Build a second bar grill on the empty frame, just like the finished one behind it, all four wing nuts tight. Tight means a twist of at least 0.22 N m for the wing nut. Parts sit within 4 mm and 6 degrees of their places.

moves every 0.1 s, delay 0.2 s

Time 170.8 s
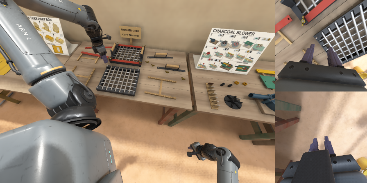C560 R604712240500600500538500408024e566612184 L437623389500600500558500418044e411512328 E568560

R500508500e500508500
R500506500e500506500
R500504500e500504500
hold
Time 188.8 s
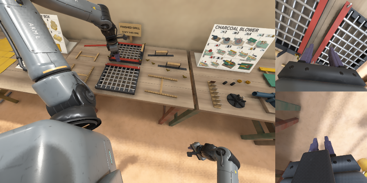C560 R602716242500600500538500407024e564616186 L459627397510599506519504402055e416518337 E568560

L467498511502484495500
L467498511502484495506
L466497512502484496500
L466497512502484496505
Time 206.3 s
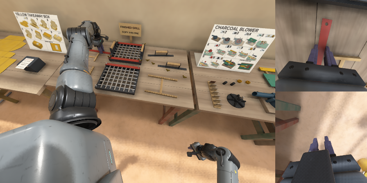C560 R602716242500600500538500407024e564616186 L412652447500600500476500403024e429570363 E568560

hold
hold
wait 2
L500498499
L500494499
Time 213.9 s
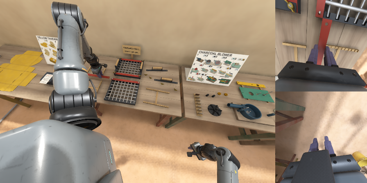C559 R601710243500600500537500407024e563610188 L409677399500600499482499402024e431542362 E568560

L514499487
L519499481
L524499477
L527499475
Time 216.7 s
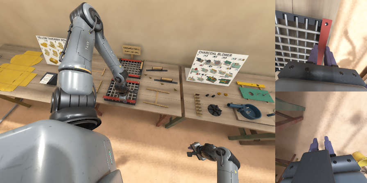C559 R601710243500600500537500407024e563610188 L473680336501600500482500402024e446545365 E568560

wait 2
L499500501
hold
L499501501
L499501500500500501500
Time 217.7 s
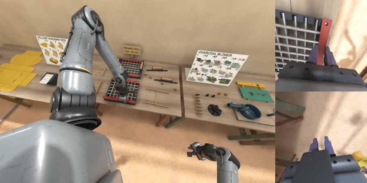C559 R601710243500600500537500407024e563610188 L472682336500600500482500402024e446548366 E568560

hold
L500500501
L500501501
L500501501
L500501501
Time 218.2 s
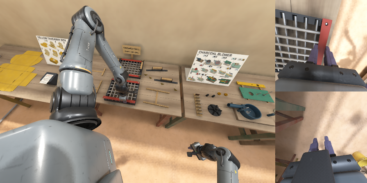C559 R601710243500600500537500407024e563610188 L472682336500600500482500402024e446548366 E568560

L500501501
L499502500
L500502501
L500498500
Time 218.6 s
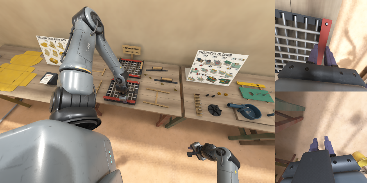C560 R606712243500600500538500407024e568612188 L477685335500600499482499402024e450551364 E568560

hold
L500498501
hold
hold
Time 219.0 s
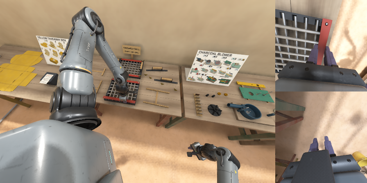C559 R601710243500600500537500407024e563610188 L472683337500600500482500402024e445549366 E568560

hold
hold
L499499499
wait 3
L500500500
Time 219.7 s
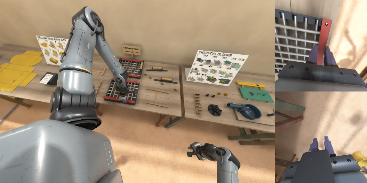C559 R601710243500600500537500407024e563610188 L472683336500600500482500402024e445548366 E568560

hold
L500500500
L500501500
L500501500
L500501500
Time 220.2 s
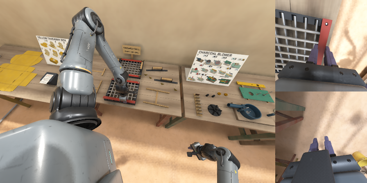C559 R601710243500600500537500407024e563610188 L472683336500600500482500402024e445549366 E568560

L500501500
L500501500
hold
L500501501
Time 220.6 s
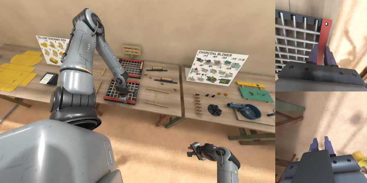C559 R601710243500600500537500407024e563610188 L472684336500600500482500402024e445550366 E568560

hold
L499500500
hold
hold
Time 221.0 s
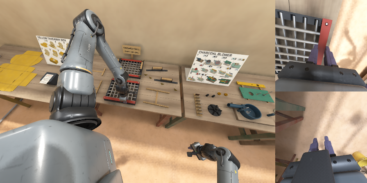C559 R601710243500600500537500407024e563610188 L472685336500600500482500402024e445551366 E568560

hold
L500501500
L500502500
L500503500
L500504500
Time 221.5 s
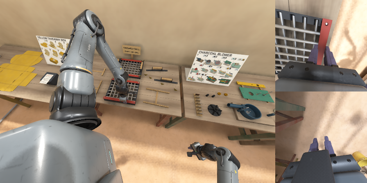C560 R606712243500600500538500407024e568612188 L477687335500600500482500402024e449553365 E568560

L500504500
L500503500
L500502500
L501501500
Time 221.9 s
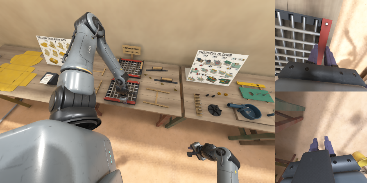C559 R601710243500600500537500407024e563610188 L472687336500600500482500402024e445553367 E568560

L501501500
L500502500
L500502500
L500501501
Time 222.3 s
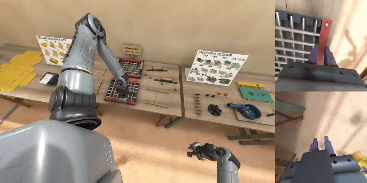C560 R606712243500600500538500407024e568612188 L477690335500600500482500402024e449556365 E568560

L499501501
hold
L500499500
hold
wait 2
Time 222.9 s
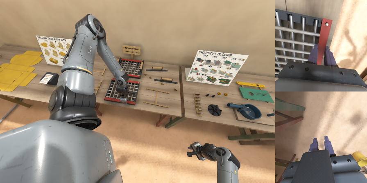C560 R606712243500600500538500407024e568612188 L477690335500600500482500402024e449557366 E568560

hold
hold
L500500500500500500514
L500500500500500500511
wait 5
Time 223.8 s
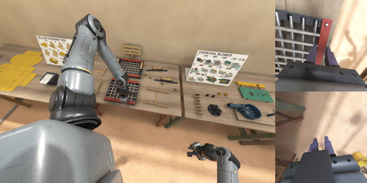C560 R606712243500600500538500407024e569612188 L477691335500600500482500402029e449557366 E568560

L499497500
L499493500
L499488500
L500483500
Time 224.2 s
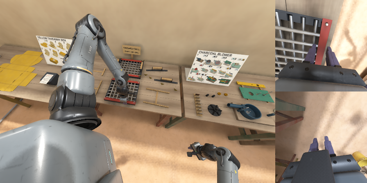C560 R606712243500600500538500407024e568612188 L477690335500600500482500402035e449556365 E568560

L500480507500497500500
L498479515500493500503
L497481526500490500500
L497484534500487500505
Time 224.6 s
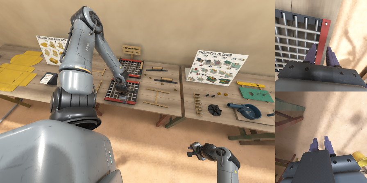C560 R606712243500600500538500407024e569612188 L477683336500600500484500401035e449548364 E568560

L498484538500485500500e498475490
L499483538500485501507
L499483537500485500500
L498483536500485500500
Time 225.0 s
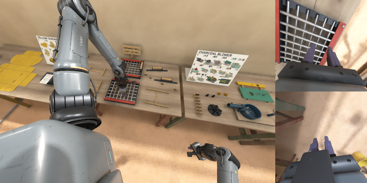C559 R601710243500600500537500407024e563610188 L471674349500600499499499400040e443534361 E568560

L497485533500486500500
L497488528501488500500
L498491520501492500500
L499495512500495501505
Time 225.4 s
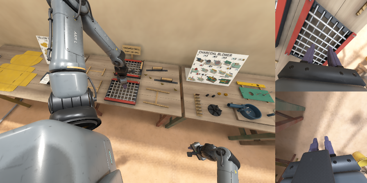C559 R601710243500600500537500407024e563610188 L470666367500600499525499403042e440527358 E568560

L500498506
hold
hold
L500500500500500500497
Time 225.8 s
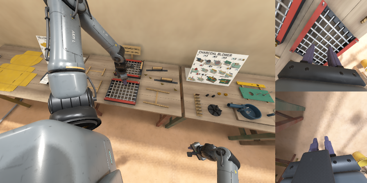C559 R601710243500600500537500407024e563610188 L470663373500600500533500406042e439526357 E568560

hold
hold
hold
B500500496
B500500487
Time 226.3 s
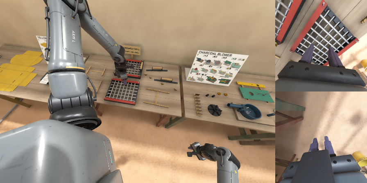C560 R606712243500600500538500407024e569612188 L474665372500600500534500406047e444528355 E568560

B500500475
B500500463
B500500452
L500500499 B500500443
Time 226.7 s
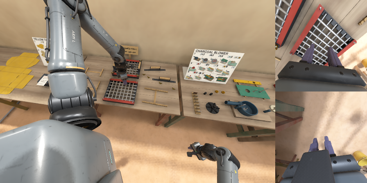C560 R606712243500600500538500407024e568612186 L474665372500600500534500406044e445528356 E568560

B500500436
B500500431
B500500426
B500500424
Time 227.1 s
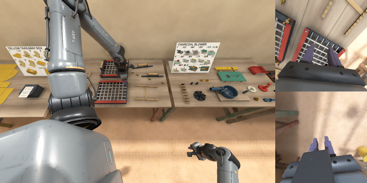C560 R600710235501600500535500406024e560611181 L472663368500600500531500405044e441526353 E568560

B500500424
B500500426
B500500429
B500500435
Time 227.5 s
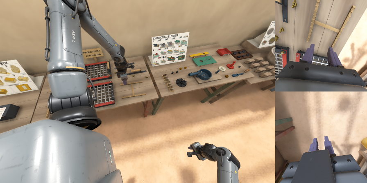C560 R604712240501600500538500408024e565612182 L471665369500600500534500406044e444528353 E568560

B500500443
B500500451
B500500461
B500500472
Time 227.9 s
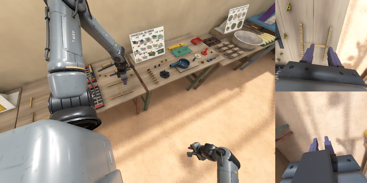C560 R602712237501600500535500406024e562612183 L473665370500600500531500405044e442528355 E568560

B500500484
hold
hold
B500500500
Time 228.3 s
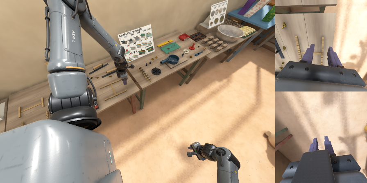C561 R606712239501600500537500407024e568612184 L475665369500600500533500406044e444528353 E568560

E513498
E537495
E560493
E566492
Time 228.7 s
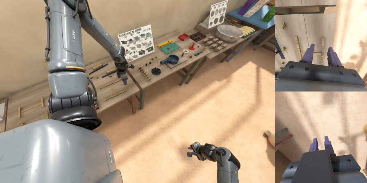C560 R605716238500600500537500407024e566616183 L473669368500600500533500406044e443532352 E569560

E549494
hold
hold
hold
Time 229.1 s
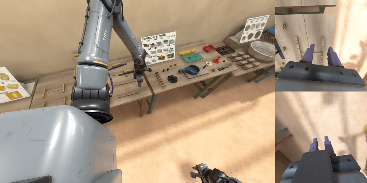C558 R605713217500600500515500401024e555613172 L506666373500600500511500401044e473529364 E581558

hold
hold
hold
L498500504
L494501510501499501500
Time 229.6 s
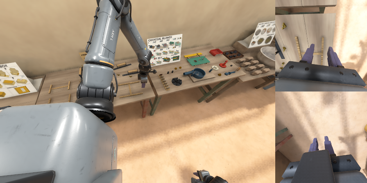C558 R603714208500600500509500400024e550614166 L514667370500600500505500400044e480530363 E585558

L489501519503497501500
L484502527504496501503
L481503533505496501500
L479503536505496501500
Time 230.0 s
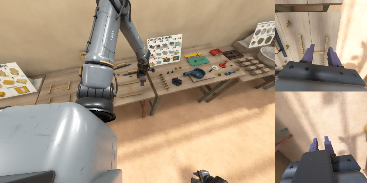C558 R603714208500600500509500400024e550614166 L510667376499600503508503400044e479530363 E585558

L479504538506496501500
L478505539506495501496
L477505539506495501500
L477504540506495501500
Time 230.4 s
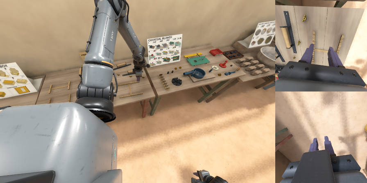C558 R603714208500600500509500400024e550614166 L501669392496599511514511402047e477531364 E585558

L477503541506495502505
L477503541505495502500
L477503541506495501500
L476503540506496501500
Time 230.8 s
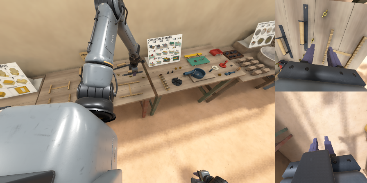C558 R603714208500600500509500400024e550614166 L491671410493598518521519404042e475535366 E585558

L476503540506496501500
L476503540506495501500
L476502540506495502503
L477502539506495502500
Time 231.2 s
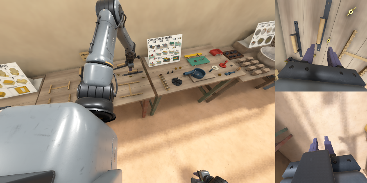C558 R603714208500600500509500400024e550614166 L482672425491596525527526407042e473541369 E585558

L477502539506495501500
L476502539506495501500
L477504537506496502503
L481506533505496501495
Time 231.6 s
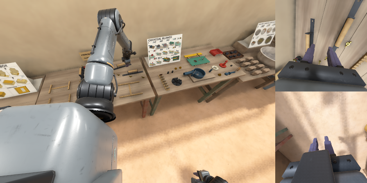C558 R603714208500600500509500400024e550614166 L471673443486594532533535412042e471549372 E585558

L486508525504497501500
L491511518
L494514512501499500505
L496516509
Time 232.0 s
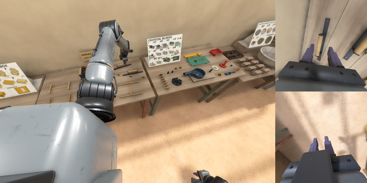C558 R603714208500600500509500400024e551614166 L463675457482591537537541417045e467561374 E585558

L497514507501500500500
L498510505
L499505502
L500502501
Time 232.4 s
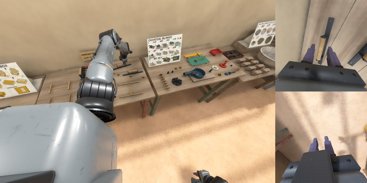C558 R603714208500600500509500400024e551614166 L460682462482591538538542418040e464572375 E585558

hold
hold
L500504500500501500496
L499509501500501500493
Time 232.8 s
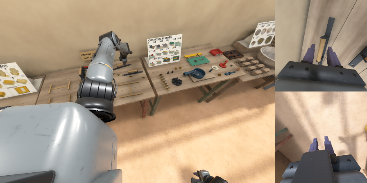C558 R603714208500600500509500400024e550614166 L460683462482591538538542418040e463574375 E585558

L498512503
L497512504
L497511503
L497511503
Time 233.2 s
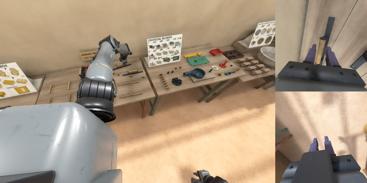C558 R603714208500600500509500400024e550614166 L460686463482591539537542418033e461580374 E585558

L498510503
L499508502
L500504501500500500503
hold
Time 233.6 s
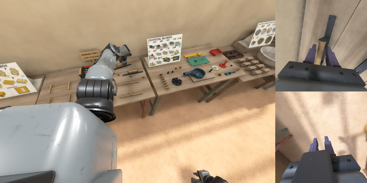C558 R603714208500600500509500400024e551614166 L458691464482591538537542417033e461590372 E585558

hold
L500500500500500500467
hold
hold
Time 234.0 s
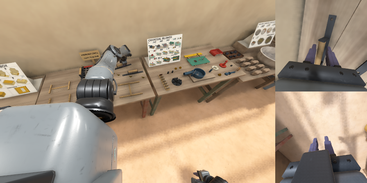C558 R603714208500600500509500400024e551614166 L458692464482591538537542417036e462593372 E585558

hold
hold
hold
hold
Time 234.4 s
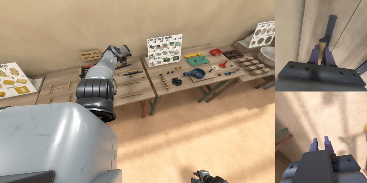C558 R603714208500600500509500400024e551614166 L458692464482591538537542417019e462593372 E585558

hold
L500496500
L500491500
L499485500
L500483499
L503481497501501500500
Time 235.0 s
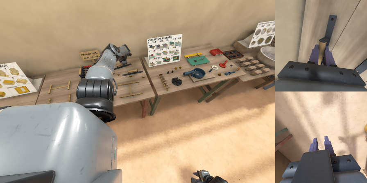C558 R603714208500600500509500400024e550614166 L458691464483591538537542417019e461590372 E585558

L504483491500501500500e521455505
L503484483e529456501
L502480476
L501475474
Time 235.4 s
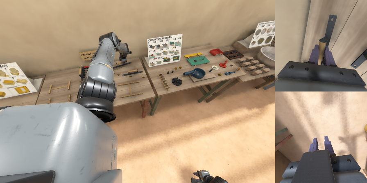C558 R603714208500600500509500400024e551614166 L459683463483590539537543417019e464573375 E585558

L502474474
L501476473
L498478472
L492483472500497500500
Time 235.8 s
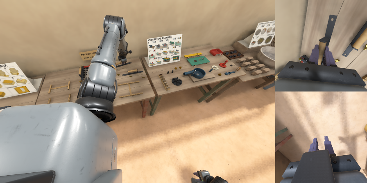C558 R603713208500600500509500400024e551614166 L460673451483591539537542417019e475553373 E585558

L483488472500491500500
L475492471499487501500
L470495472499486501500
L469498472500486500500
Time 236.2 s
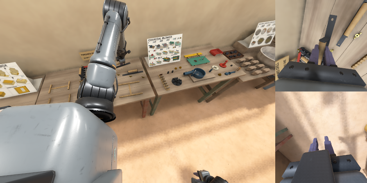C558 R603713208500600500509500400024e551614166 L456666438481591538542542420019e478541368 E585558

L468499471500486500500e499494498
L468499470500486500500
L467499470500486501500
L467500470499487501500
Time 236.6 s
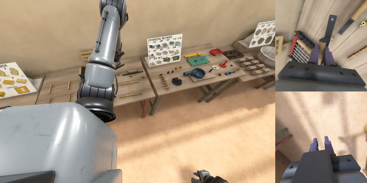C558 R603713208500600500509500400024e551614166 L443665425473591532558542431019e478536367 E585558

L467499471499487500500
L467499472500486500500
L466500472500486501500
L466501471499486501500
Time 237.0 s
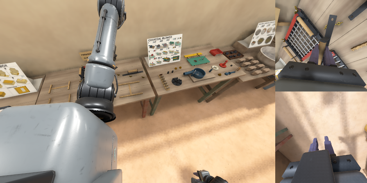C558 R603713208500600500509500400024e551614166 L428665412467591526571542444019e475535366 E585558

L466500471499486500500
L466498470500486500500
L467498471500487500500
L468498471500487500500
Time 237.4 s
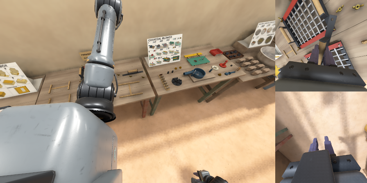C558 R603713208500600500509500400024e551614166 L413665399462591518582542461019e472536367 E585558

L469498472500486501500
L469499472499486501500
L469500471499487500500
L469500471500487500500
